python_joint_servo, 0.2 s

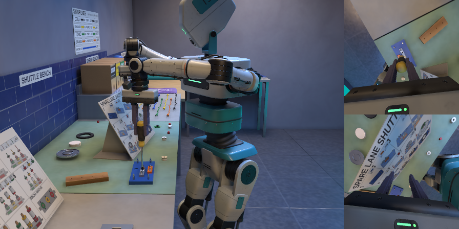R joints 124 44 -101 113 -63 92 -7, 380 -170 249, 0 1 -100, -97 26 0, 54. L joints 106 30 -97 88 -76 92 -82, 495 136 190, 0 0 -100, 65 -76 -1, 29. Torso joints 386. Base. Camera 1031 1238 565, -51 -83 -24, -85 52 -1
right.servo_j([2.158, 0.765, -1.768, 1.981, -1.101, 1.601, -0.125])
right.gripper.move(0.054)
left.servo_j([1.852, 0.518, -1.691, 1.533, -1.327, 1.606, -1.434])
left.gripper.move(0.029)
torso.move(0.386)
base.move(0.000, 0.000, 0.000)

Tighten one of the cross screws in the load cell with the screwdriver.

left.servo_j([1.883, 0.513, -1.731, 1.533, -1.298, 1.582, -0.942])
left.gripper.move(0.000)
